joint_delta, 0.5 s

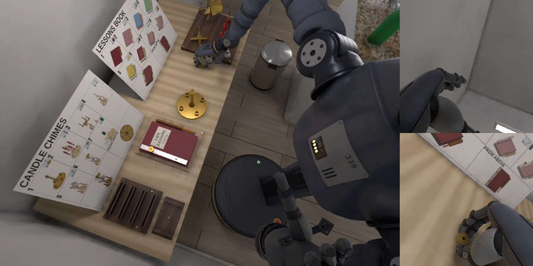R joints 26 96 -97 96 -38 -23 155, 259 -615 15, 0 0 -100, 86 -51 0, 15, tips 15 32 124, 24 63 125, 6 60 125, -10 40 63, -21 40 57. L joints 8 7 -24 140 15 25 51, 319 82 620, 16 -70 70, -3 -71 -70, 96, tips 15 12 123, 21 -106 124, 4 -106 125, -13 -107 122, -28 -104 102. Torso joints 792. Camera 462 65 898, -12 -35 -93, -98 20 6

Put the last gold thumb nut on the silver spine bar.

R500512505512509502489485t501509498i499495499m500496499r500500494l500501496
